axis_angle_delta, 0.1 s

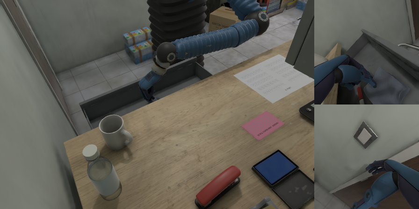R 844 86 516, 0 0 -100, 100 0 0, 116, tips 15 -27 139, 23 111 142, 6 111 142, -11 112 137. L 569 657 75, -2 0 -100, -100 0 2, 0, tips 17 -29 144, 17 -44 144, 6 -37 68, -9 -35 58. Camera 850 1355 777, -29 -65 -71, -87 48 -9

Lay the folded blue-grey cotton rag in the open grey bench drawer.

right position: 0.0 0.0 0.0; rotation: 0.86 -0.50 0.09 0.1
left position: 1.7 0.1 -1.5; rotation: 0.06 1.00 -0.01 1.2; thumb: -0.1 -1.4 -0.1; index: 0.1 1.6 -0.8; middle: 0.0 0.0 -0.2; ring: 0.0 0.0 0.0
